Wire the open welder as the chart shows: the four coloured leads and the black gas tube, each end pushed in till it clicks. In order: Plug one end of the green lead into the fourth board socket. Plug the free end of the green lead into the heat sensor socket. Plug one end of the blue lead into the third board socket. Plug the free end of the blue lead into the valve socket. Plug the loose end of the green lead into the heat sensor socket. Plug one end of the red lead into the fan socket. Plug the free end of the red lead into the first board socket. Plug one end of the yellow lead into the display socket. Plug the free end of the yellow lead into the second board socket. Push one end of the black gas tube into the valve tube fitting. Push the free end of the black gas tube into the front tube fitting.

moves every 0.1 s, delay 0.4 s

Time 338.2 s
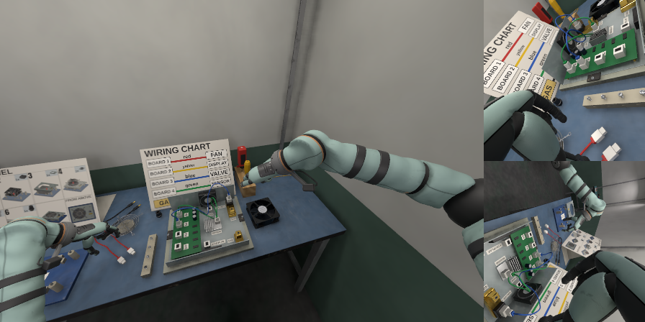C535 R510583342485583554404500473034t513508604i512571606m506537562e603551292 L390630319501600499454500411034t512492604i513429605m505464563e406620242

hold
hold
L499513499
L500526497
L501530497
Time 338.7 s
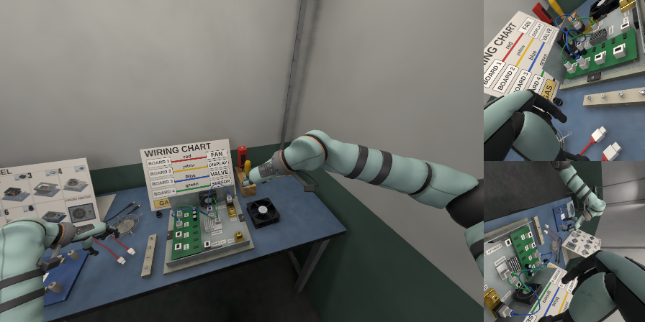C535 R510582342484582554404499473034t513508604i512571606m506537562e602551294 L389629319500600500454500411034t512492604i513429605m505464563e405620244

L500528499e518508501
L500517500
L501505500
hold
hold
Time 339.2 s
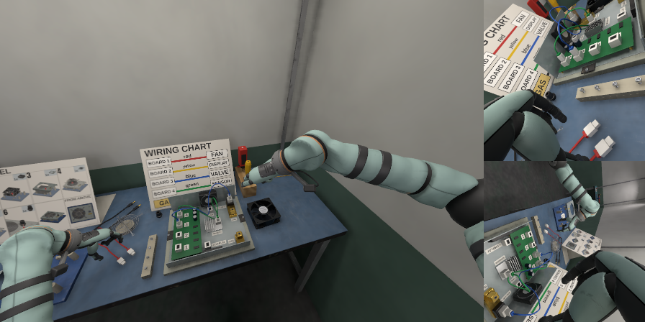C535 R510582341484582554404500473034t513508604i512571606m506537562e603551293 L389640319501600500454500411034t512492604i513429605m505464563e412623243

hold
hold
L500497499
hold
hold
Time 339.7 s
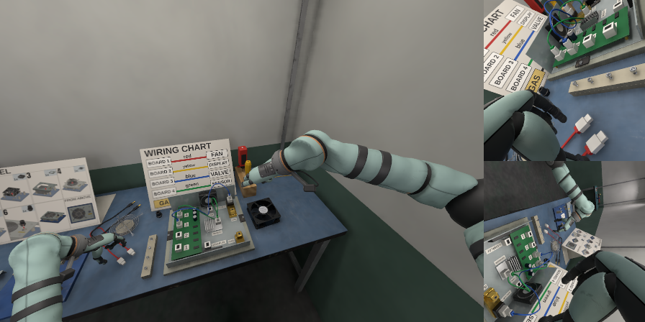C535 R510582341484583554404500473034t513508604i512571606m506537562e603551293 L389644319500600500454500411034t512492604i513429605m505464563e413624242

hold
L501502498t500497500i500502500
L502507498t501492500i501507500m500500499
L503511498t500495500i500505500m499500500
L503513497t500496500i500505500m499500500
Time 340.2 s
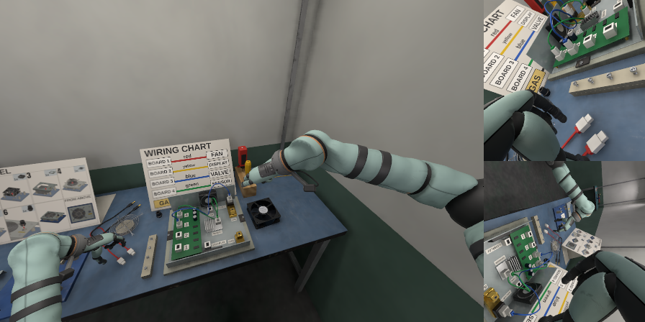C535 R510582341484583554404500473034t513508604i512571606m506537562e603551293 L389643319500600500454500411034t512492604i513429605m505464563e413624242

L503514497t500496500i500505500m500500501
L502513498501500501500i500505500
L501510499t500496500i500505500
L501507499t500499500i500501500
L501506500t500494499i500506499m500500499
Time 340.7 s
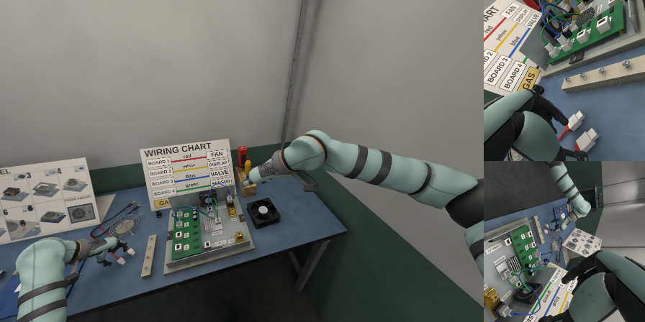C535 R510582341484583554404500473034t513508604i512571606m506537562e603551293 L390650318500600500454500411024t513486605i513436605m505464562e416625241

L500505500t500498500i500501500e504501504
Lt500496499i500504499
Lt500490498i501510498m500500498
Lt500501500i500498500m500500501
Lt500499501i500501501
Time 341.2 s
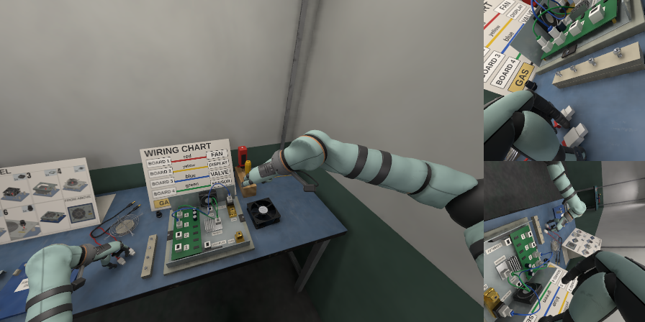C535 R510582341484583554404500473034t513508604i512571606m506537562e603551293 L390656318500600500454500411015t513480604i513442605m505464562e418626241

Lt500500501i499500501
Lt500498501
Lt500496500i500504500
Lt500495500i501504500
Lt500495500i501504500
L500499500t500494500i500503500
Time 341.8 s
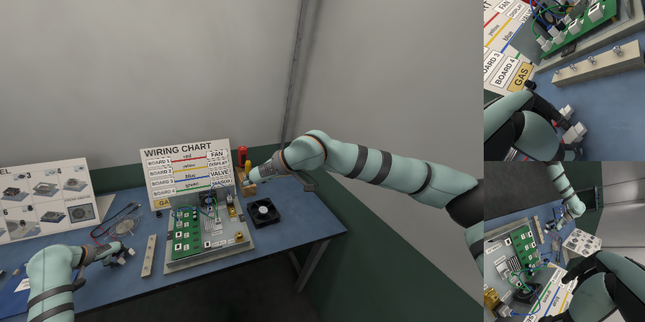C535 R510582341484583554404500473034t513508604i512571606m506537562e603551293 L390655318500600500454500411009t513476604i513446605m505464563e418626241

Lt500495499i500504499m500500499
L500499500t500488496i501511496m500500498
L500498499t501481493i503517493m500500497
Lt501481492i503517493m500500497
L500497499t502480493i503518493m500500497
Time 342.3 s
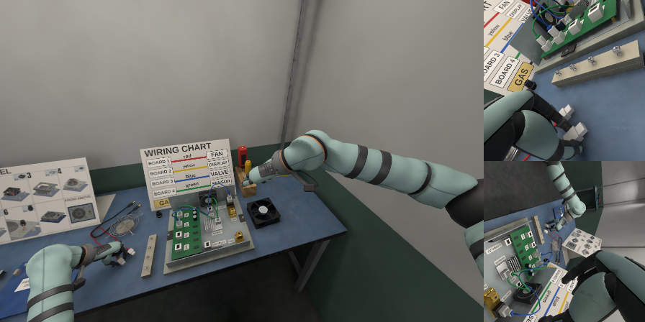C535 R510582342484582554404500473034t513508604i512571606m506537562e603551293 L390655318499600500454500411006t513475605i513449606m505464563e418626241

L501496499m500500497
L501495499t502481493
L502493498m500500497
L505490494
L508487489
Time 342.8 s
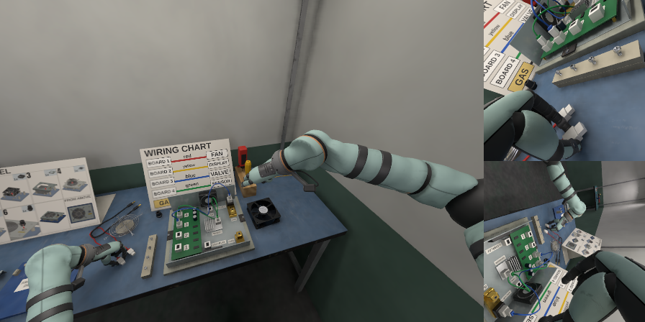C535 R510582341484583554404500473034t513508604i512571606m506537562e603551293 L390655318500600500454500411003t513472604i513450605m505464558e418626241

L512484484i504519492m500500498
L516484478
L521486473500500499500e510505477
L523487469m500499499e506503469
L524488466e501499461
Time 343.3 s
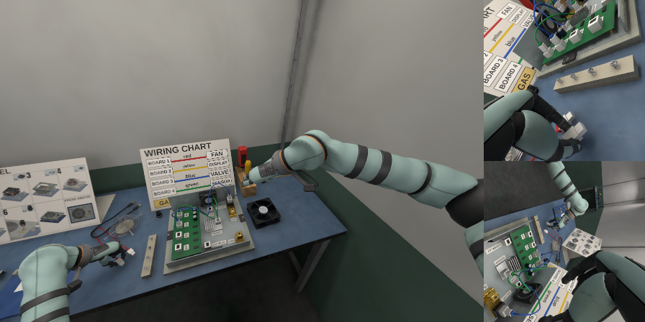C535 R510582341484583554404500473034t513508604i512571606m506537562e603551293 L394649314499600501454500411003t513472604i514450605m505463555e419627236

L523490469t505482493m500499499e500497463
L519492474e497495468
L513495483e495495477
L506498493t507482493
hold
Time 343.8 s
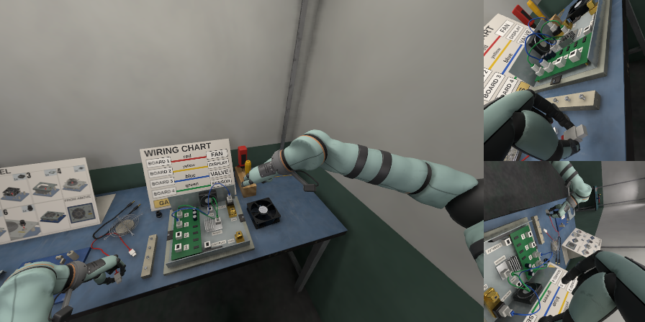C535 R510582342484583554404500473034t513508604i512571606m506537562e603551293 L406643298499600501455500411003t511472604i517450606m505462553e422627218

hold
hold
hold
hold
L500499498
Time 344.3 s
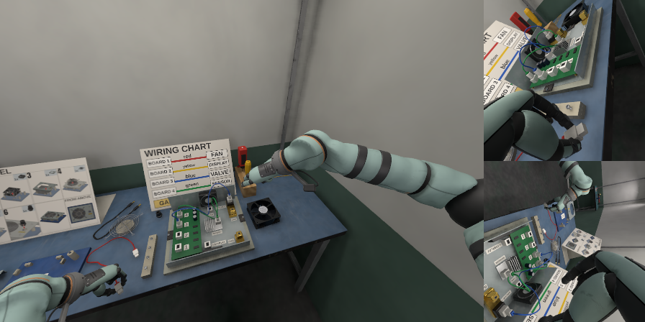C535 R510582342484583554404500473034t513508604i512571606m506537562e603551293 L409642294500600501454500411003t513472604i517450606m505462553e421626212

hold
hold
hold
hold
L500492499t505482493
